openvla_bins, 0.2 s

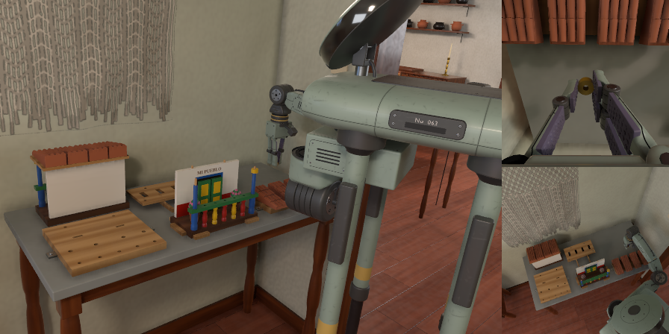R 93 -27 1606, -7 94 34, -77 17 -62, 19. Base. Camera 590, 7 -94 -33

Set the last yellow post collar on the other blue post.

111 122 95 128 128 128 0 128 128 128
